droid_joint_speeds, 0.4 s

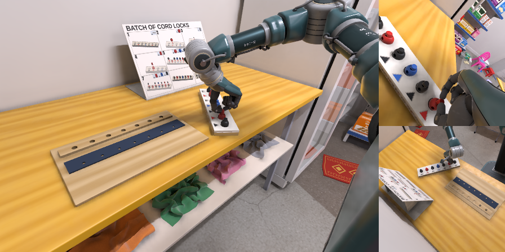R joints 113 45 -123 104 -87 108 -19, 470 -272 43, -6 0 -100, -34 -94 2, 1, tips 17 34 106, 20 56 108, 7 45 63, -10 43 56, -22 42 51. Torso joints 529. Base. Camera 138 249 367, 57 -62 -53, -71 -70 4

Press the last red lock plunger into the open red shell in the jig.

[0.03, 0.01, 0.02, 0.01, 0.03, 0.04, -0.01, 1.00, 0.000, 0.000, 0.000, 0.000, 0.000, 0.000, 0.000, 0.000, 0.000, 0.000, 0.000, 0.000, 0.000, 0.000, 0.000, 0.000, 0.000, 0.000, 0.000]
